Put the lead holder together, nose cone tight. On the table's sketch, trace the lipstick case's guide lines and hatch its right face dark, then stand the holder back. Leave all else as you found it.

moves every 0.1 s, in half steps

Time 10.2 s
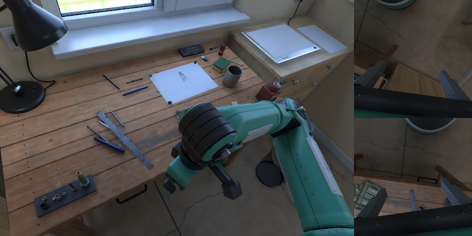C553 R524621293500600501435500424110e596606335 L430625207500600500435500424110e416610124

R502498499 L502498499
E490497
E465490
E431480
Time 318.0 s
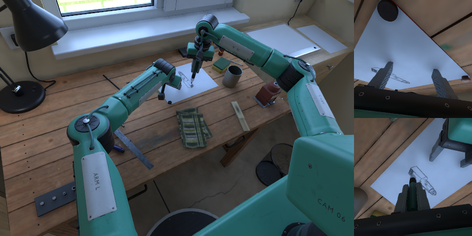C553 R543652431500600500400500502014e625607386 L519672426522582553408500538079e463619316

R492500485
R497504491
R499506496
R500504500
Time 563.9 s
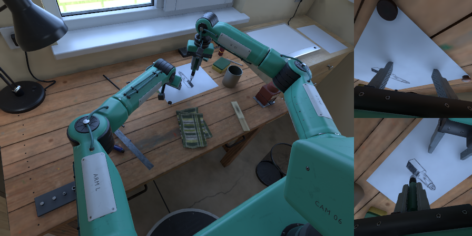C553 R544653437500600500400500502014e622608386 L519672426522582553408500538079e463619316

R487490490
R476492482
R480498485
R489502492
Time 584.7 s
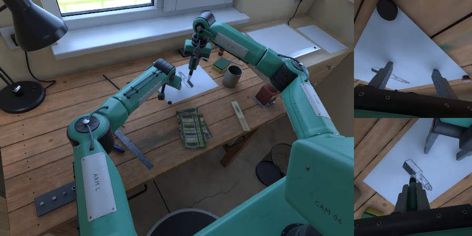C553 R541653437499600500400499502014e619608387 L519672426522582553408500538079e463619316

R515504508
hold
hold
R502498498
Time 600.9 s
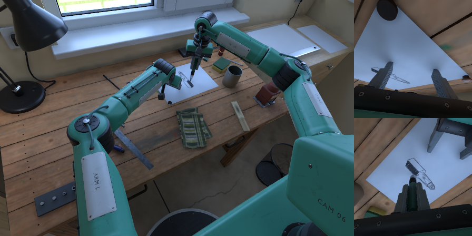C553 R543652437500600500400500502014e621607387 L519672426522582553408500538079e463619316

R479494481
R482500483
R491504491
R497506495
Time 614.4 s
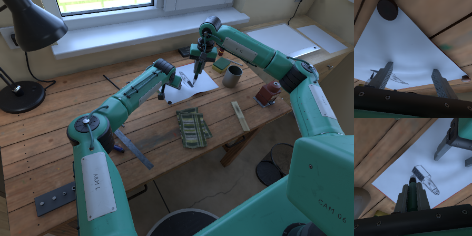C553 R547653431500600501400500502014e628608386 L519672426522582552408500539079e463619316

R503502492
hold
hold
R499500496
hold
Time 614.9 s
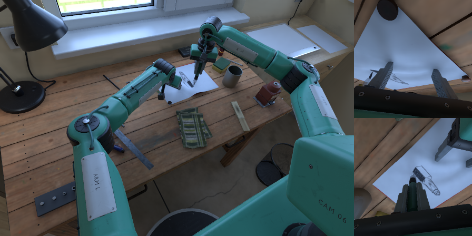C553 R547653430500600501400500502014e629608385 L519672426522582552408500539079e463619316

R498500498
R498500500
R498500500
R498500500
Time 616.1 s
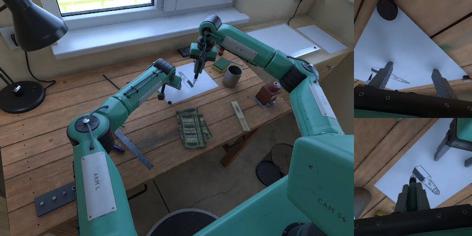C553 R547652431500600500400500502014e628607386 L519672426522582552408500539079e463619316

hold
R500496498
hold
hold
R506494503
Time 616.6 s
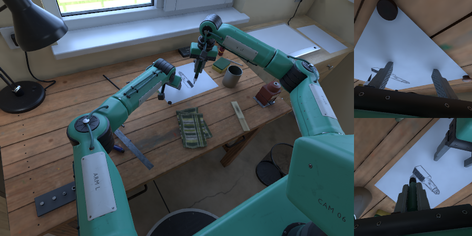C553 R547651430500600500400500502014e628607386 L519672426522582552408500539079e463619316

R511490506
R515488506
R515486506
R513486506
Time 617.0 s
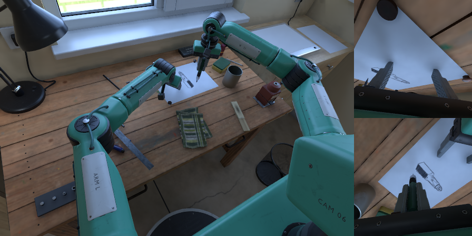C553 R550649432500600500400500502014e630606385 L519672426522582552408500539079e463619316

R513488506
R508494503
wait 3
R500498498
hold
hold
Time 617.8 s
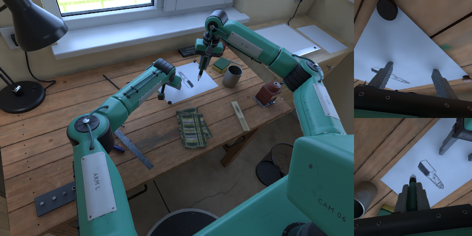C553 R552648433500600500400500502014e631606385 L519672426522582552408500539079e463619316

hold
L499502496
L499498496
L499492496
L499488496
L498484498
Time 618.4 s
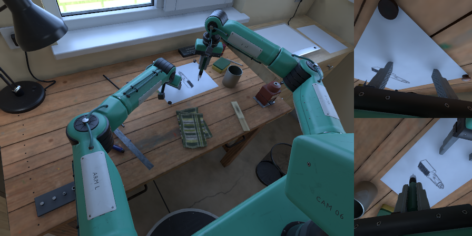C553 R552648433500600500400500502014e631606385 L519672426522583552408500538080e463618316

L496484497
L495484491498500498500
L494486485499500496503
L491484478499498494500
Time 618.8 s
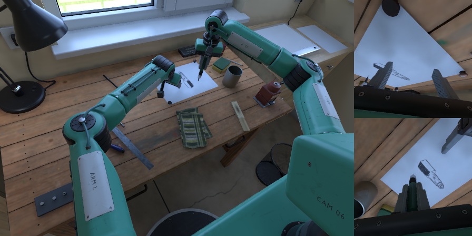C553 R552648433500600500400500502014e631606385 L518669425523583551408502538083e461617315

L490480472497498491493
L487474466498498490500
L486470461498498488497
L482466457496498485500
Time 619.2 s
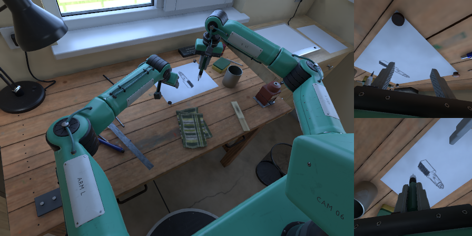C553 R552648433500600500400500502014e631606385 L515664419528582550407509536073e453617311

L479462452496498485497
L479460448496498483500
L480462446494498483497
R497494491500500502500 L480462444494496483500e453498463
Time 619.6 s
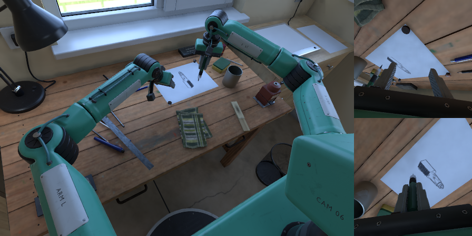C553 R552648433500600500400500502014e631606385 L510656408536580548408521534067e441617303

R496488483497500506500 L480462444494496483497
R496480475495500509500 L482462445495498481500
R493474469492500513500 L486466447495498479500
R490468460489500517500 L492474446495496477500
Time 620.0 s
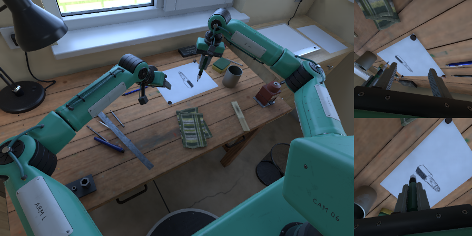C553 R551645429494600497400494502014e634606385 L506648397546576546411535531064e431617294

R489464454487500520500 L496478447494496475495
R487460452487500522500 L496478449492496474500
R487460450486500524500e527500494 L495480451492496474500e472518457
R486458447486500524500 L493478450494496473500
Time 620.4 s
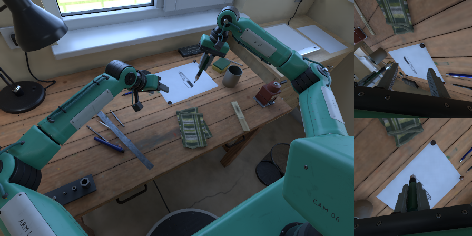C553 R548637419478597488403478503014e640607383 L505644386557569544418552525059e425621285

R486458447486500524500 L494478448494496473495
R483470441486500524500 L494478448494496473500
R483484437484500526500 L495478451494494473500
R484488435484500526500 L495478451494494475500
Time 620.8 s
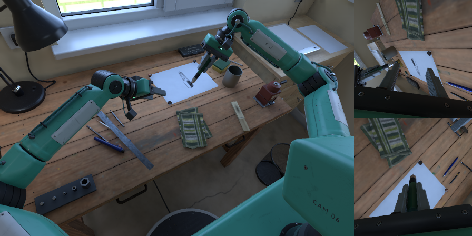C553 R544631407461589479408461507014e646609381 L504640376568558544429568519054e419626274

R483488437484500526500 L496478449494496475495
R483486437484500526500 L494476448494496473500
R483486439484500526500 L493478450492496473500
R485486439486500526500 L495478451494496473500e487518452
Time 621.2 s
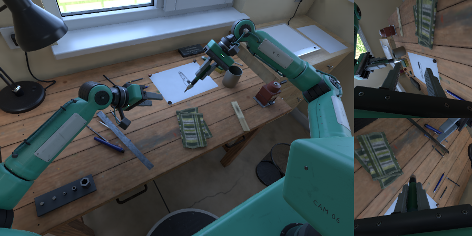C553 R540628394444577469417445512014e653614378 L502635366577547544443581512049e415631264

R485486439486500526500 L495478451494496473495
R485484439484500526500 L495476451494496475500
R485484437484498526500 L494478448494496475500
R485482439486498526500 L493478450494496473500
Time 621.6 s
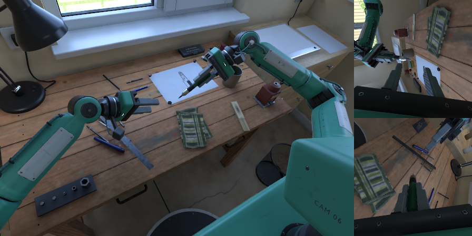C553 R537626381431562462429432518014e659619374 L501630355583534544459591506044e412634252

R485484439484500526500 L493478450494496473495
R485486439484500526500 L493478452494496475500
R487486441486500526500 L495476453494496475500
R480488442486500526500e510524487 L493476450494496473500
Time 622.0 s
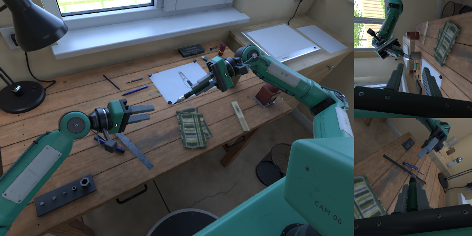C553 R533623369421543457443422526014e663624370 L499626345587520546477597500039e411638240

R474490442484500526500 L494476448494496473496
R472492441484500526500 L493478454493496477500
R472492441486500526500 L494482461495496479500
R474492445486500524500 L495486467496498483500
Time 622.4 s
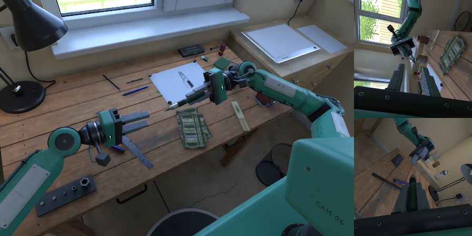C553 R527621356414522453459416535014e663631368 L497621336587507548495600495035e411640228

R476494448487500522500 L496488473498498486500
R479494452489500519500 L495490479498498490500
R484494461491500517500 L498492484499498492503
R488496472494500513500
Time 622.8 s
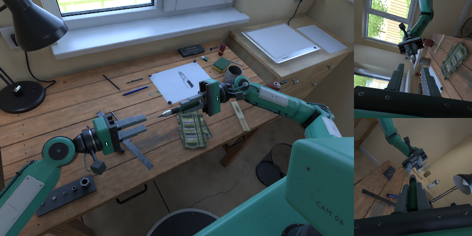C553 R522620347412505452472414542014e660640366 L496620331587500550504600493038e411642222

R493498481495500509500 L500498498500500500495
R498498488
L500500498
hold
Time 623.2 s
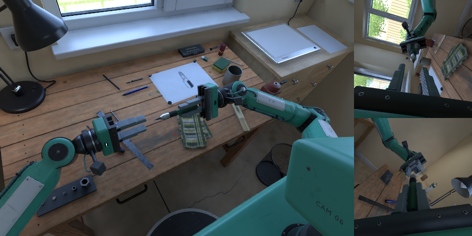C553 R521620344412500452476414544014e659644365 L496620331587500550504600493033e411642222

hold
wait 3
L502498500
hold
hold
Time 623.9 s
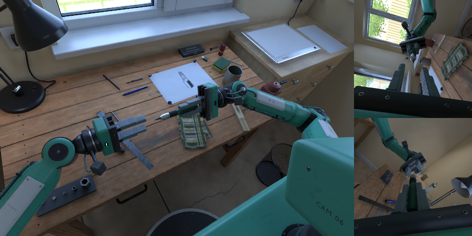C553 R521620344412501452475414544014e659644365 L496620331587500550504600493033e411642222

hold
R493498495e491496509
R485498490
R478498487
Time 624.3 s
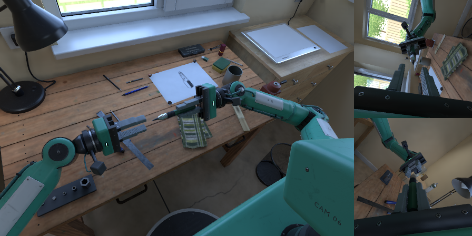C553 R519620343412500452475414544014e657643367 L496620331587500550504600493033e411642222

R474498484
R474498484
R474498482
R474498484
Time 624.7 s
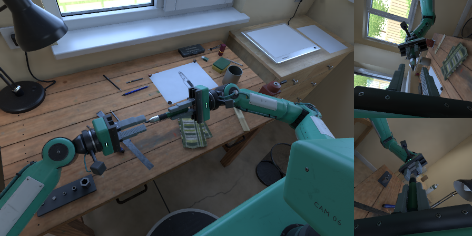C553 R512620340412500452475414544014e651643370 L496620331587500550504600493033e411642222

R474500484
R474500484
R474498482
R478498485
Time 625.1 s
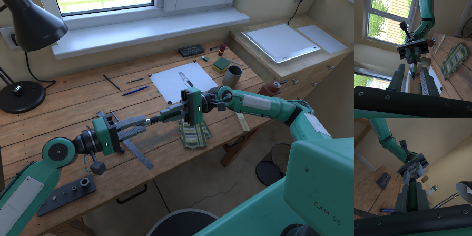C553 R506620337412500452476414544014e645643373 L496620331587500550504600493033e411642222

R486498488
R493498493
hold
R502498498
hold
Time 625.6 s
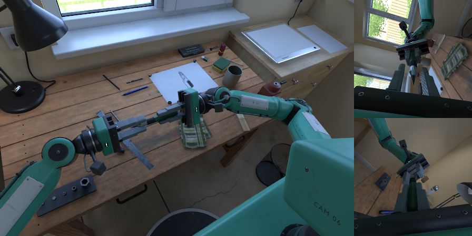C553 R505620336412501452475414544014e643642374 L496620331587500550504600493033e411642222

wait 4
R502498500
hold
hold
hold
L502498498500500500467
hold
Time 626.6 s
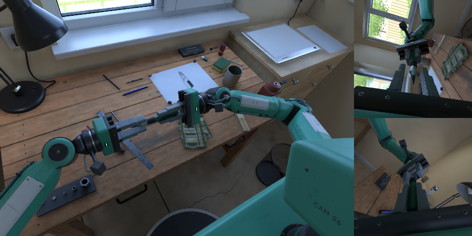C553 R505620336412501452475414544014e643642374 L496620331587500550504600493020e411642222

hold
hold
hold
hold
R502498498500500500520
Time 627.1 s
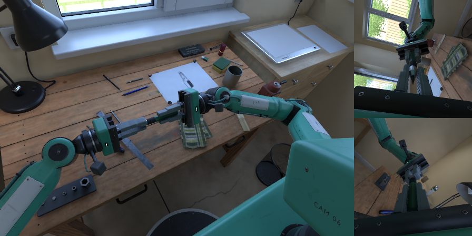C553 R505620336412500452476414544016e643643374 L496620331587500550504600493015e411642222

hold
hold
hold
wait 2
R510498501
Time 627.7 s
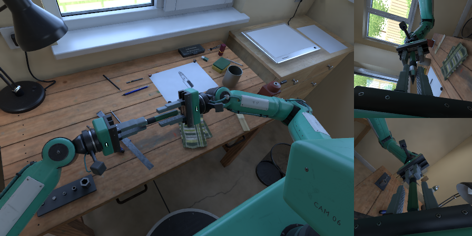C553 R505620336412500452476414544034e643642374 L496620331587500550504600493015e411642222

R519498507
R532498515
R541500522500498500504e541502484
R549498526 Le498496502
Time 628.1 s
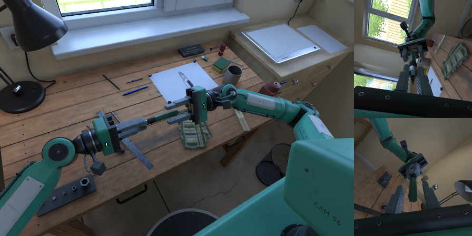C553 R512620340413500452475414544038e649643371 L496620331587500550504600493015e411642222

R552496528
R554498530
R554498532500500500508
R554496530
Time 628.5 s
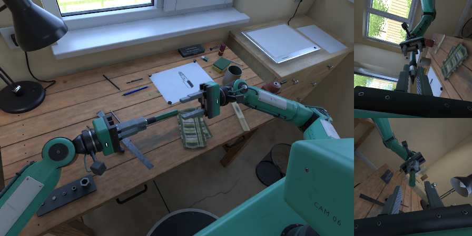C553 R524619347412501452475414544046e660643365 L496620331587500550504600493015e411641222

R556494531500500500511
R554494530
R554494530500500500510
R556494529
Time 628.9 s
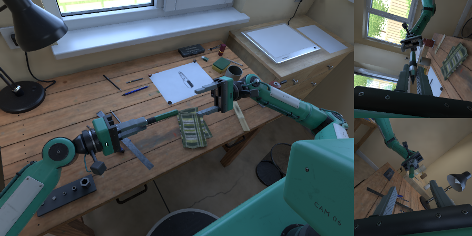C553 R536618354412501452475414544067e671640359 L496620331587500550504600493015e411641222

R556494529500500500510
R556494529e542474476
R554494530500500502511
R554494530
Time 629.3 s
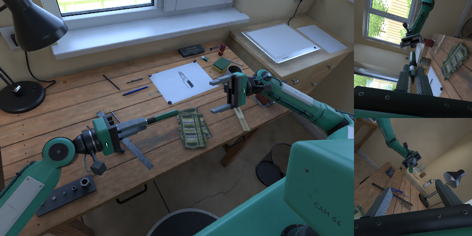C553 R548617360412500452476414544088e681634353 L496620331587500550504600493015e411641222

R554494530500498500510
R554492528
R553492526500500500508e531458480
R549494524
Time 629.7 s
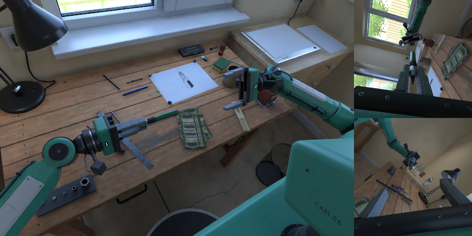C553 R560616366412500452475414544106e688627348 L496620331587500550504600493015e411641222

R543494521502500500504
R534496515 L500500498
R523498511
R512498504
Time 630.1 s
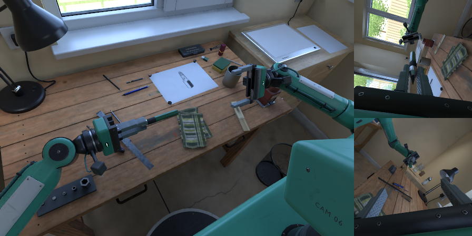C553 R566616370412501452476413543110e692620345 L496620331587500550504600493015e411641222

R504498499
hold
R500498498
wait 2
L499498496500500502500
L495500493499502506500
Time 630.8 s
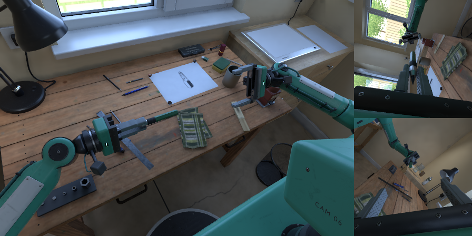C553 R567616370412501452475413543110e692620345 L496620331587502550503600492015e411641222

L491500491499502510500
L489500490498502514500
L488500488499504518500
L484500487499504522500
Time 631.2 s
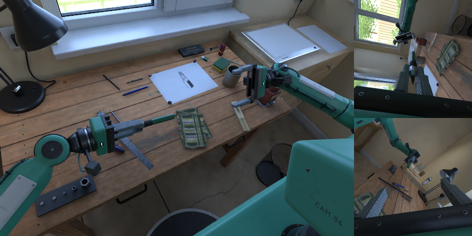C553 R567616370412501452475413543110e692620345 L493620329587512547491599492015e409636221

L480502485498504526500
L476504482496504528500
L476504482496504530500
L474504482497506532500
